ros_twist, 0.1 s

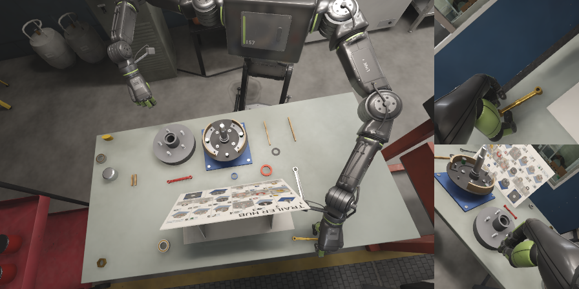R 355 -402 1012, 1 -1 -100, 76 65 1, 0, tips 15 50 121, 23 47 124, 5 47 123, -10 42 57, -22 41 52. L 690 326 861, 5 -8 -100, -97 -24 -3, 13, tips 17 -27 106, 18 -67 108, 6 -43 75, -10 -40 66, -21 -39 60. Base. Camera 763 86 1761, -35 -21 -91, -28 95 -11

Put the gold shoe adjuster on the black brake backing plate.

right_twist: {linear: {x: 0.000, y: 0.000, z: 0.000}, angular: {x: 0.00, y: 0.00, z: 0.00}}
right_gripper: {position: 0.000}
right_thumb: {thumb_x: 0.000, thumb_y: 0.000, thumb_z: 0.000}
right_index: {index_x: 0.000, index_y: 0.000, index_z: 0.000}
right_middle: {middle_x: 0.000, middle_y: 0.000, middle_z: 0.000}
right_ring: {ring_x: 0.000, ring_y: 0.000, ring_z: 0.000}
right_little: {little_x: 0.000, little_y: 0.000, little_z: 0.000}
left_twist: {linear: {x: -0.007, y: 0.003, z: -0.036}, angular: {x: 0.00, y: 0.00, z: 0.00}}
left_gripper: {position: 0.013}
left_thumb: {thumb_x: 0.000, thumb_y: 0.000, thumb_z: 0.000}
left_index: {index_x: 0.000, index_y: 0.000, index_z: 0.000}
left_middle: {middle_x: 0.000, middle_y: 0.000, middle_z: 0.000}
left_ring: {ring_x: 0.000, ring_y: 0.000, ring_z: 0.000}
left_little: {little_x: 0.000, little_y: 0.000, little_z: 0.000}
cmd_vel: {linear: {x: 0.000, y: 0.000}, angular: {z: 0.00}}
